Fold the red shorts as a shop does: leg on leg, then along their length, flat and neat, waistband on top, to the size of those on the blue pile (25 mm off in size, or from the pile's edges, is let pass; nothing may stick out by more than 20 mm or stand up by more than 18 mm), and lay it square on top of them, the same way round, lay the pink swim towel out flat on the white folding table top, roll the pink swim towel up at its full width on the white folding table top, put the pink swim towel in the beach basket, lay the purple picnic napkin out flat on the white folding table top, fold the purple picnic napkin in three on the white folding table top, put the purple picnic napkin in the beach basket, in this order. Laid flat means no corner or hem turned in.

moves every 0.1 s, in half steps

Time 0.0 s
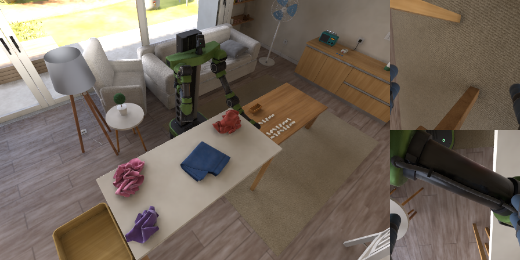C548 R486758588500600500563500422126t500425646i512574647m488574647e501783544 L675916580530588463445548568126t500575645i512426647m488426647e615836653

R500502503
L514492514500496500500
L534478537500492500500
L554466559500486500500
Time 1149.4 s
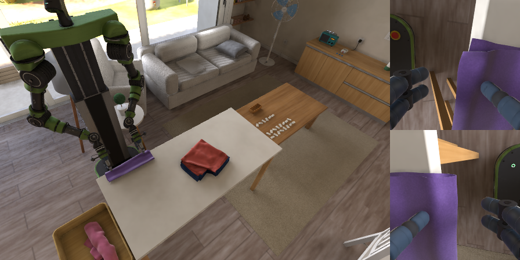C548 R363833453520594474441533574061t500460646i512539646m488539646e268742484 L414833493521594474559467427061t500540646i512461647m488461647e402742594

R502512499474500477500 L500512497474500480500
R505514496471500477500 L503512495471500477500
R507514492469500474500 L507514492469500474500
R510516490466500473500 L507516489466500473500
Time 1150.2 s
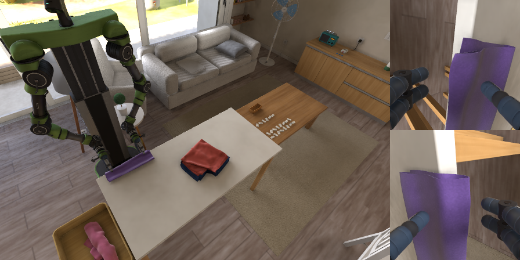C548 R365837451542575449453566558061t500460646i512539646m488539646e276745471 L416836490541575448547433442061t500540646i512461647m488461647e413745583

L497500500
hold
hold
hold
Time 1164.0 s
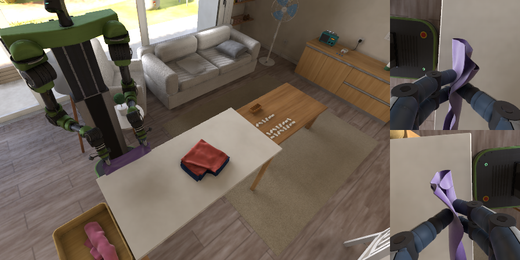C548 R374797438500600500437500578000t500490646i512505648m488506648e288749494 L426797478500600500563500422000t500507646i512493648m488492648e389749574

B499480503
R495500497 B499472504
B499463506
B498455507
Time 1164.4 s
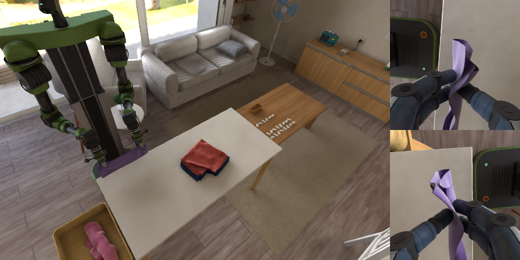C548 R368796433500600500436500577000t500490646i512505648m488506648e280748487 L419797473499600500564500423000t500507646i512493648m488492648e380749567

L493498495 B497449509
B498444510
B498439510
B498436511
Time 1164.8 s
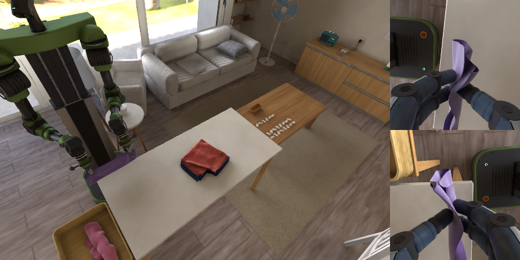C548 R353797420500600501434500576000t500490646i512505648m488506648e263749471 L403797462500600500566500424000t500507646i512493648m488492648e360749555

B498433512
B498431512
B498430511
B498430511
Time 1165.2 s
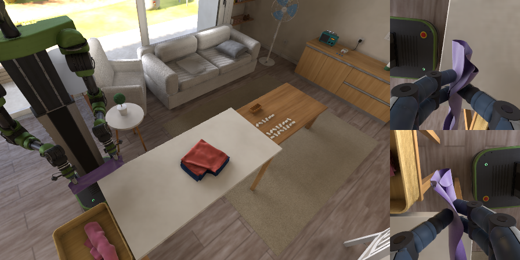C548 R332797402500600500432500573000t500490646i512505648m488506648e242749451 L381797446500600500568500427000t500507646i512493648m488492648e336749538

B498432512
B498435512
B497439510
B498444509
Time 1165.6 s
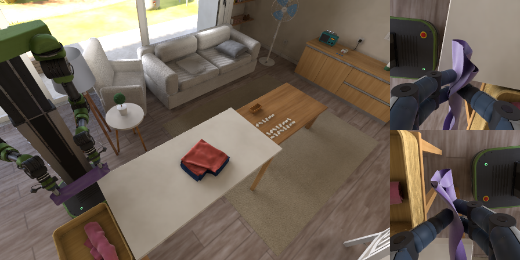C548 R314797384500600501429500571000t500490646i512505648m488506648e223749431 L361797430500600500571500429000t500507646i512493648m488492648e314749521

B498450508
B499457507
B499464506
B499471505
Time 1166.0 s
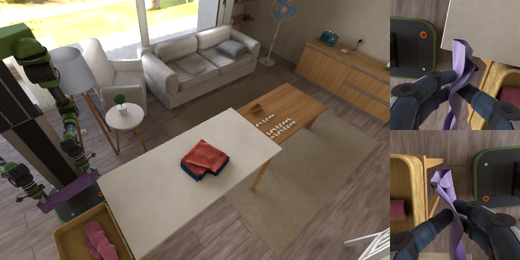C548 R302797372500600501428500569000t500490646i512505648m488506648e210749417 L348797419500600500572500431000t500507646i512493648m488492648e299749509

B499480504
B499489502
B500496501
B500496503
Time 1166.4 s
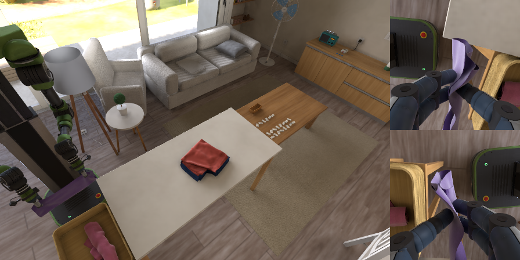C548 R298797369500600501427500569000t500490646i512505648m488506648e206749413 L344797416500600500573500431000t500507646i512493648m488492648e295749505

B501492507
B502487512
B503482516
B504476521
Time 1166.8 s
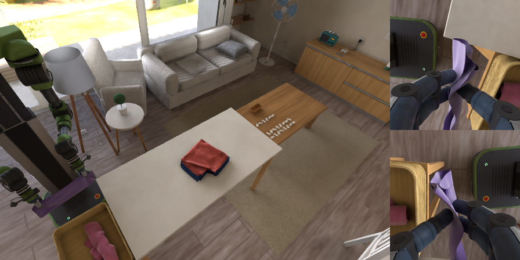C548 R299797367500600500425500566000t500490646i512505648m488506648e205749408 L344797415500600500575500434000t500507646i512493648m488492648e291749503

B504471525
B505467528
B506464532
B507460536
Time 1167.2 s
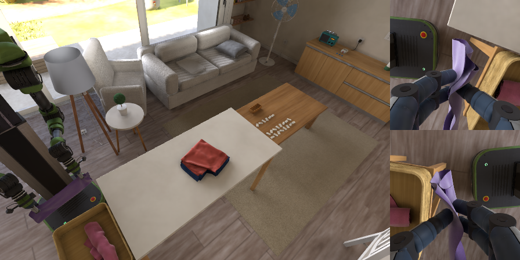C548 R299797359500600500420500560000t500490646i512505648m488506648e202749392 L339797411500600500580500440000t500507646i512493648m488492648e279749494

B507455540
B508451543
B509448546
B510444549
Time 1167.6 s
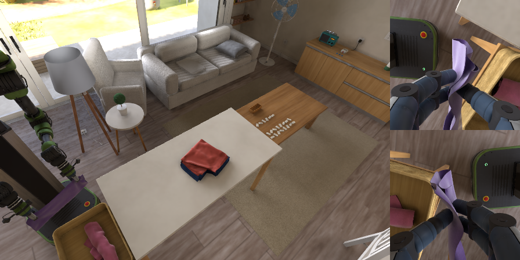C548 R300797349500600500413500550000t500490646i512505648m488506648e199749370 L333797405500600500587500450000t500507646i512493647m488492648e264749480

B510441552
B511438554
B512436556
B513434558
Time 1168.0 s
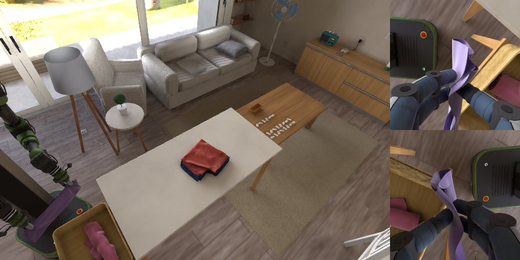C548 R302797335500600500406500535000t500490646i512505648m488506648e200749340 L327797396500600500594500465000t500507646i512493647m488492648e246749459

B513432561
B513430562
B513428563
B514428564
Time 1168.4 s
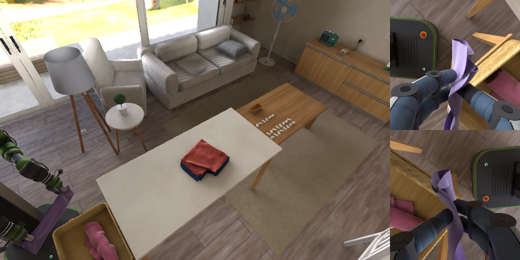C548 R308797320500600500402500518000t500490646i512505648m488506648e207749307 L321797385500600500598500482000t500507646i512494647m488492648e231749432

B514427565
B514427565
B514426565
B514427564
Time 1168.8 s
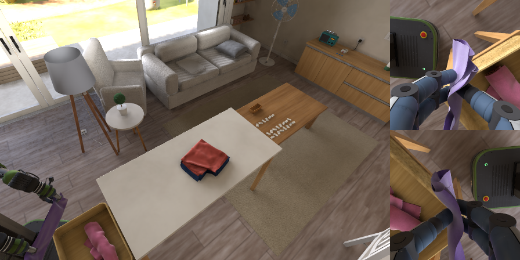C548 R317797306500600500400500499000t500490646i512505648m488506648e221749274 L318797372500600500600500501000t500507646i512494647m488492648e220749402

B514428564
B513429563
B513429562
B513431561
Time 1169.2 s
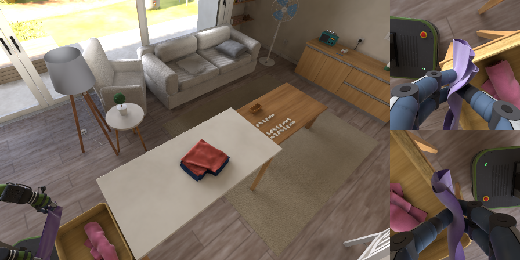C548 R327797296500600500402500483000t500490646i512505648m488506648e239749245 L317797360500600500598500517000t500507646i512494647m488492648e216749370

B513433559
B512435557
B511438555
B510441553
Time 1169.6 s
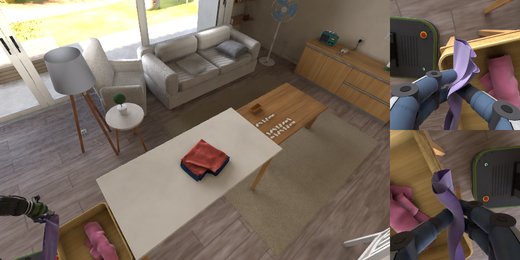C548 R341797286500600500407500464000t500491646i512505648m488506648e261749222 L319797347500600500593500536000t500506646i512494647m488492648e217749341

B510444550
B509446547
B509450544
B508454540
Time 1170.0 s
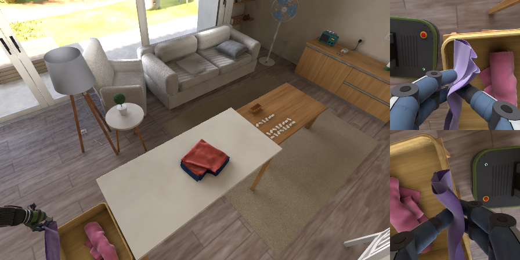C548 R352797280500600500413500451000t500491646i512505648m488506648e282749205 L321797338500600500587500548000t500506646i512494647m488492648e221749318

B507458537
B506462533
B505466530
B504471526
